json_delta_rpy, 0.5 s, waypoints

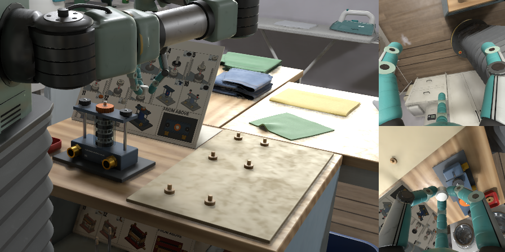R 514 -233 1069, 0 0 -100, -14 99 0, 17, tips 0 -17 147, 15 9 147, -12 7 146. L 360 275 1176, 0 0 -100, 0 -100 0, 142, tips 0 82 147, 71 -41 147, -71 -41 147. Base. Camera -762 -519 1429, 94 12 -33, 15 -99 7

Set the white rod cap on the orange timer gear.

{"right": {"position": {"x": 3.5, "y": 90.9, "z": -7.5}, "rotation": {"roll": 0.2, "pitch": 0.1, "yaw": 0.0}, "grip": 0.02, "thumb": {"thumb_x": 0.0, "thumb_y": 14.0, "thumb_z": -6.6}, "index": {"index_x": -17.8, "index_y": -10.9, "index_z": -10.4}, "middle": {"middle_x": 15.9, "middle_y": -8.9, "middle_z": -9.7}}, "left": {"position": {"x": 0.1, "y": 0.8, "z": -0.2}, "rotation": {"roll": -0.1, "pitch": 0.0, "yaw": 0.0}}, "base": {"forward": 0.2, "left": -0.1, "turn_left": 0.0}}
